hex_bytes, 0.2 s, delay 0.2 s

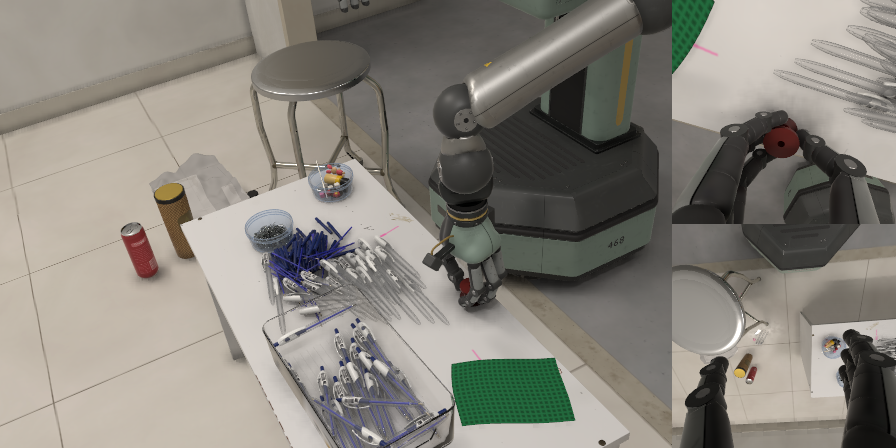R -63 487 1389, 0 100 0, 43 0 -91, 126, tips 0 -75 145, 23 74 147, 0 74 147, -23 74 147. L 106 786 815, 1 100 0, -65 1 76, 26, tips 0 21 145, 23 -5 147, 0 -22 147, -23 -9 146. Camera 1209, -8 61 79, 99 14 0

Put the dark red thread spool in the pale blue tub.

800800800800800800000800800800800800800800800800800800800802809773800800800F068007917DA8008307E78008467F68007FF7F6
